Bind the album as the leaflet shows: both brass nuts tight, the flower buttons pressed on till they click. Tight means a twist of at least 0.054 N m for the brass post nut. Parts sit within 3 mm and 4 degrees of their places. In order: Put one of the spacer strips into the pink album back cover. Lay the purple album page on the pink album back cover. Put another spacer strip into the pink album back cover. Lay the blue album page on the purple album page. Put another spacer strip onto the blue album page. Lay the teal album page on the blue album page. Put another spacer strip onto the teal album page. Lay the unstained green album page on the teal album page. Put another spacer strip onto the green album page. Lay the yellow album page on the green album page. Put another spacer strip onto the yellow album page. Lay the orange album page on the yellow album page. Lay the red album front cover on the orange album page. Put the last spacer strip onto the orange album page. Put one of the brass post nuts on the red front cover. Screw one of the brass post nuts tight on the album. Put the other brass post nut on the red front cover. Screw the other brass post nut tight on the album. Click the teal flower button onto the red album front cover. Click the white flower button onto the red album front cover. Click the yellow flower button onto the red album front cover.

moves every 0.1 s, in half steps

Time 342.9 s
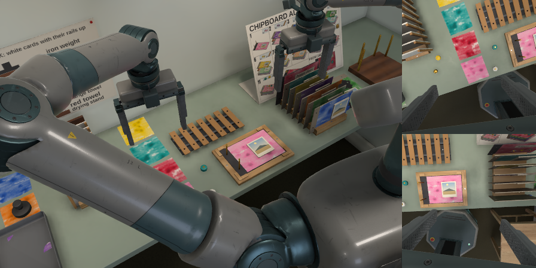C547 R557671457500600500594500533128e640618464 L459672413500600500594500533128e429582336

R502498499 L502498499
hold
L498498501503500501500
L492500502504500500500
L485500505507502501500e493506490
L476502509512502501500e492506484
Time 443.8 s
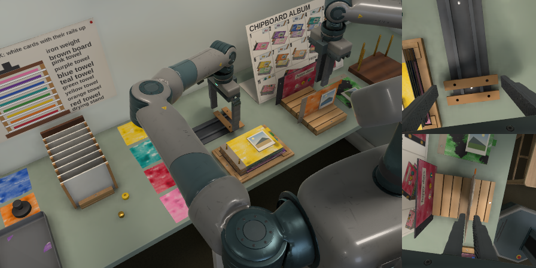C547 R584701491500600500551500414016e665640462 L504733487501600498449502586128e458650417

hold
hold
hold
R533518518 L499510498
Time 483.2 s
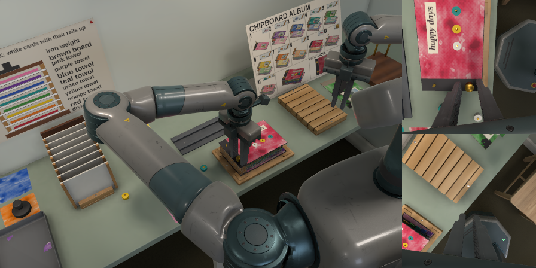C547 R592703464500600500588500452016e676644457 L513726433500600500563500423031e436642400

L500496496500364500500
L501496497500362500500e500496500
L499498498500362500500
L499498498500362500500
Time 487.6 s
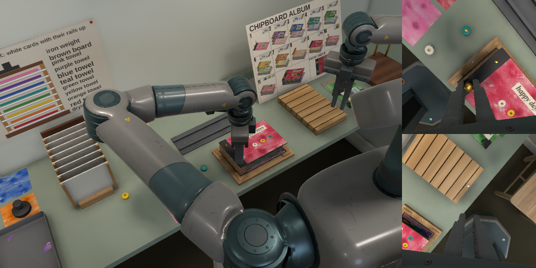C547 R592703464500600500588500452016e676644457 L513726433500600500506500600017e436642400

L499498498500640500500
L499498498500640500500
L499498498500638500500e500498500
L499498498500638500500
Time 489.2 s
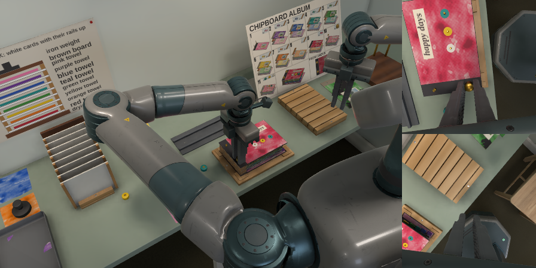C547 R592703464500600500588500452016e676644457 L513726433500600500551500414017e436642400

L499498498500406500509
L499498498500372500500e500500500
L499500498500364500500
L499498498500362500500
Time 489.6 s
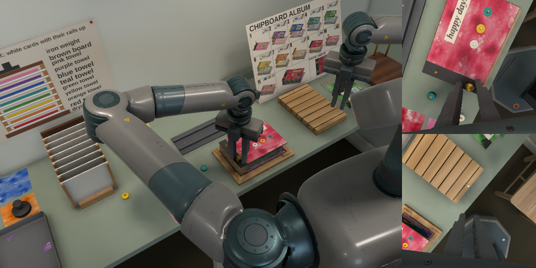C547 R592703464500600500588500452016e676644457 L513726433500600500588500453026e436642400

L501498497500362500500e503500503
L499498498500362500500
L501498497500362500500
L499500498500360500500e500500500
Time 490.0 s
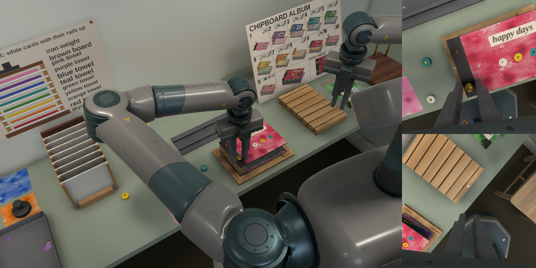C547 R592703464500600500588500452016e676644457 L513726433500600500590500544026e436642400

L499500498500360500500
L499498498500362500500
L501498497500362500500
L501498497500362500500e497500499
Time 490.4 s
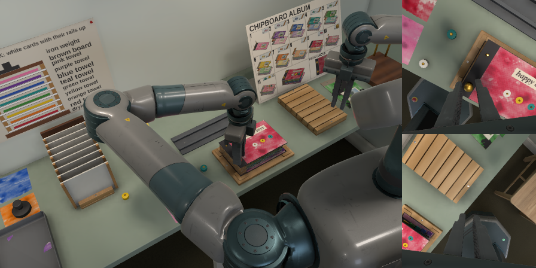C547 R592703464500600500588500452016e676645457 L513726433500600500526500596026e436642400

L499498498502362499500
L499498498502362499500
L498498496500360500500e500500500
L498500496500360500500
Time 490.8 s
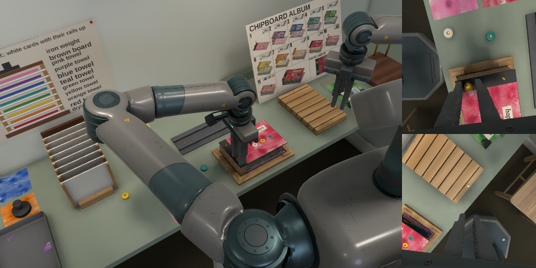C547 R592703464500600500588500452016e676645457 L513726433500600500445500584026e436642400

L499498498500362500500
L501500497500362500500e503500503
L499498498500362500500
L499498498500362500500
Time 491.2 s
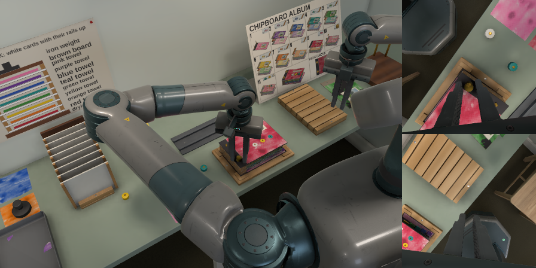C547 R592703464500600500588500452016e676644457 L513726433500600500401500515026e436641400

L499498498500362500500
L499498498500360500500e500500500
L499498498500360500500
L501498497500362500500
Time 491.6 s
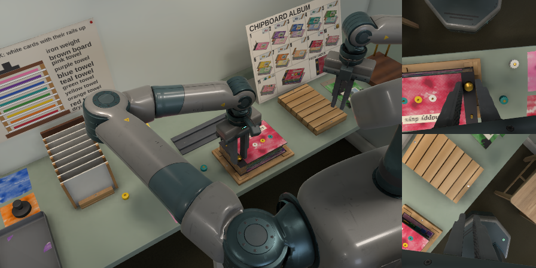C547 R592703464500600499588500452016e676645457 L513726433500600500424500436026e436641400

L501498497500362500500e503502503
L499500498500364500500
L499500498500394500500
L499500498500442500483
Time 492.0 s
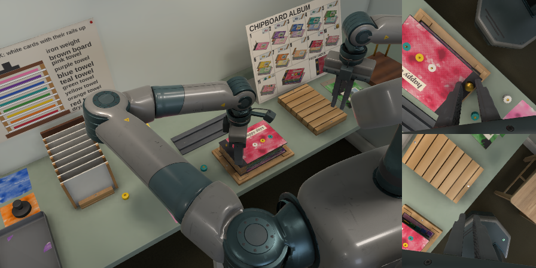C547 R592703464500600500588500452016e676644457 L513726433500600500485500401026e436642400

L499498498500512500500e503494501
L499498498501574502500
L499498498501616502500
L499498498500634500500
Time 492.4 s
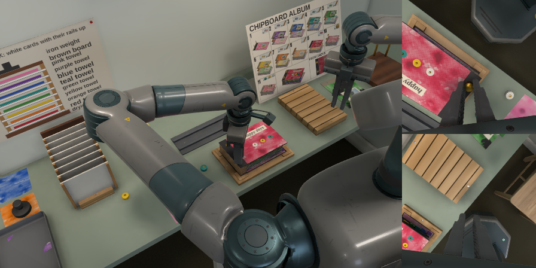C547 R592703464500600500588500452016e676645457 L513726433500600500465500406017e436641400

L499498498500638500500e497502499
L499498498500638500500
L499498498500638500500
L499498498500638500500e497500499
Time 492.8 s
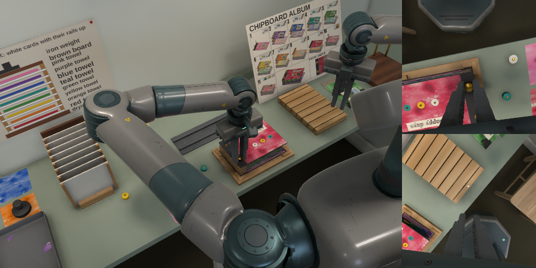C547 R592703464500600500588500452016e676645457 L513726433500600500411500454017e436642400

L499498498500638500500
L499498498500640500500
L499498498500640500500e497500499
L499498498500638500500
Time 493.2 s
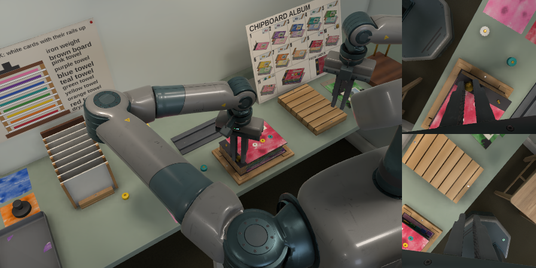C547 R592703464500600500588500452016e676645457 L513726433500600500411500546017e436642400

L499498498500638500500
L499498498500638500500e497500499
L499498498500638500500
L499498498500638500500
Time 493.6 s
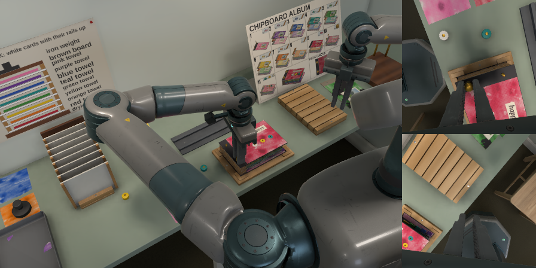C547 R592703464500600500588500452016e676645457 L513726433500600500474500597017e436642400

L499498498500640500500e497500499
L497498499500640500500
L497498499500640500500
L497498499500638500500e497500499
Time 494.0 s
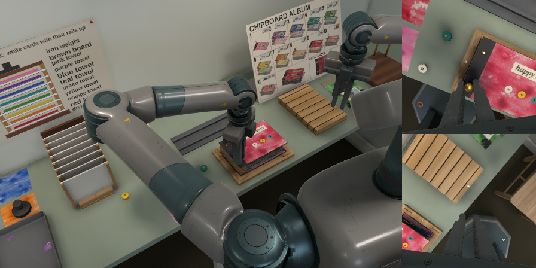C547 R592703464500600500588500452016e676645457 L513726433500600500556500583017e436642400

L499498498500638500500
L499498498500638500500
L499498498502638499500e503498501
L500498500502638499500
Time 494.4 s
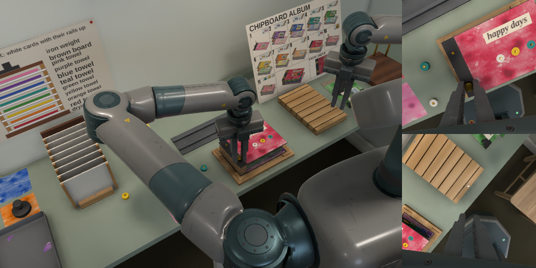C547 R592703464500600500588500452016e676644457 L513726433500600500599500514017e436642400

L500498500502638499500
L500498500500638500500
L499498498500640500500e503500503
L499498498502618499500
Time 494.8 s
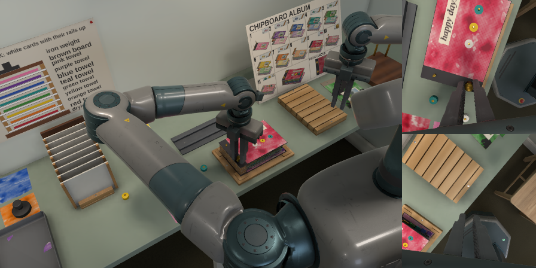C547 R592703464500600500588500452016e676644457 L513726433500600499576500435017e436642400

L499498498502574499500
hold
hold
hold
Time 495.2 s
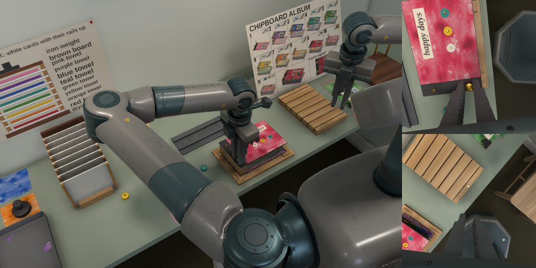C547 R592703464500600500588500452016e676644457 L513726433500600500552500414017e436642400

hold
L499498498500454500515
L500498500500406500509e503502503
L500498500500372500500
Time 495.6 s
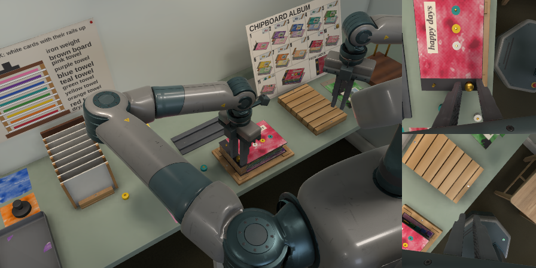C547 R592703464500600500588500452016e676644457 L513726433500600500563500422030e436642400

L499498498500364500500e500498500
L498498496500362500500
L498498496500362500500
L501498497500362500500e503500503
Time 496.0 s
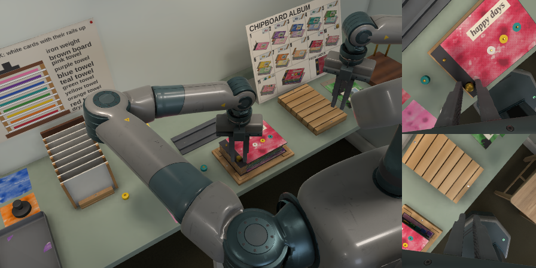C547 R592703464500600500588500452016e676644457 L513726433500600500600500504026e436642400

L501498497500362500500
L501498497500360500500
L499500498500360500500e500500500
L499500498500362500500
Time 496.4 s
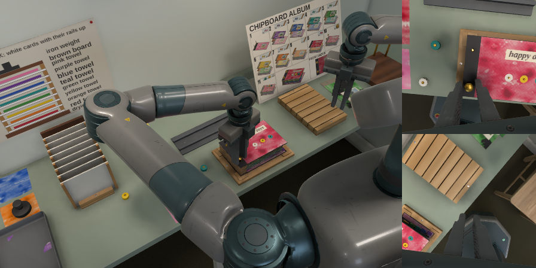C547 R592703464500600500588500452016e676644457 L513726433500600500563500578026e436642400

L499498498502362499500
L501498497502362499500
L498498496500362500500e500502500
L499498498500362500500
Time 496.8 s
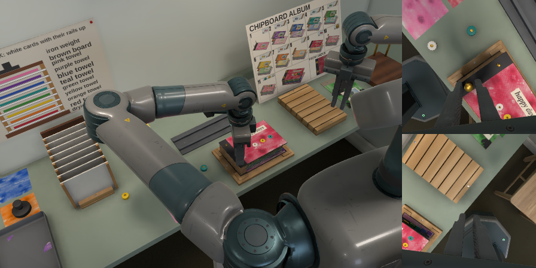C547 R592703464500600500588500452016e676645457 L513726433500600500484500599026e436642400

L499498498500362500500
L501498497500360500500e497500499
L499500498500360500500
L499498498502362499500
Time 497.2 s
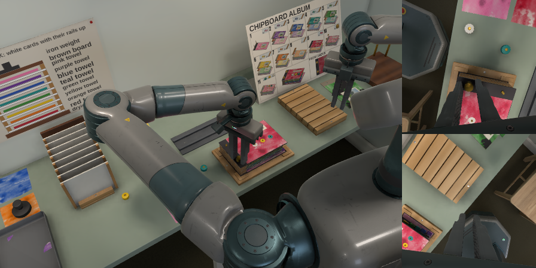C547 R592703464500600499588500452016e676645457 L513726433500600500416500554026e436642400

L499498498500362500500e500498500
L499498498500362500500
L499498498500362500500
L501500497500362500500
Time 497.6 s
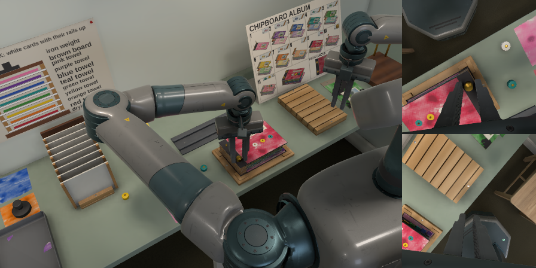C547 R592703464500600500588500452016e676645457 L513726433500600500404500473026e436642400

L501500497500360500500e503500503
L499498498500360500500
L499498498500362500500
L499498498500364500500
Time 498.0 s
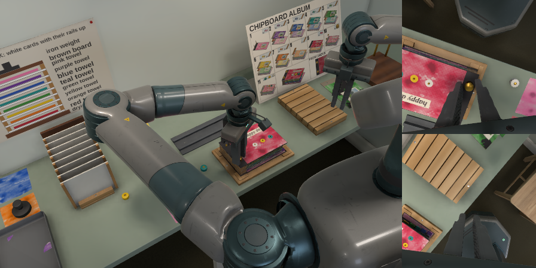C547 R592703464500600500588500452016e676644457 L513726433500600500456500410026e436642400

L498498496500396500500
L499498498500442500484
L499498498500510500500e506496504
L499500498501574502500e503494503
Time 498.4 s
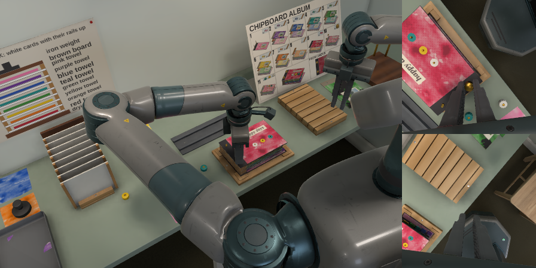C547 R592703464500600500588500452016e676644457 L513726433500600500497500400017e436642400

L499500498500616500500
L499500498500634500500
L501500497500638500500e503502503
L501500497500638500500
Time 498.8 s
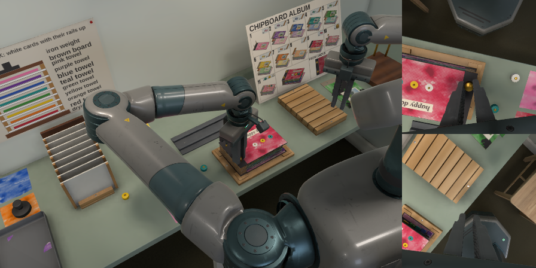C547 R592703464500600500588500452016e676645457 L513726433500600500430500429017e436642400

L501500497500638500500
L499500498500638500500e497502499
L499498498500640500500
L498500496500640500500
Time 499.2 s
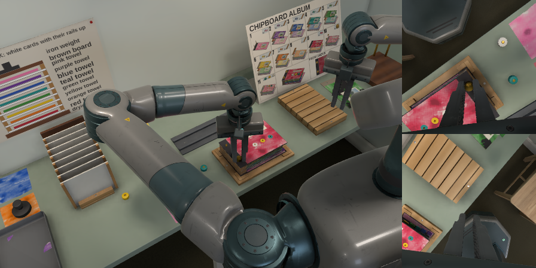C547 R592703464500600500588500452016e676645457 L513726433500600500400500505017e436642400

L498500496500638500500e500502500
L498498496500638500500
L498498496500638500500
L499500498500638500500e497500499
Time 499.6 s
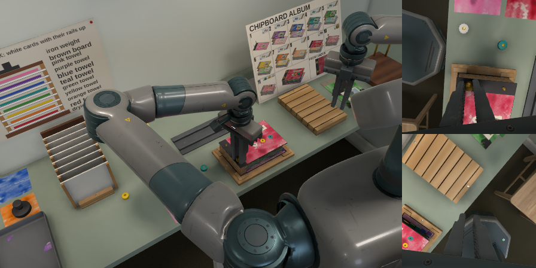C547 R592703464500600499588500452016e676645457 L513726433500600500429500571017e436642400

L499500498500638500500
L497500499500640500500
L497500499500640500500e497500499
L497500499500638500500
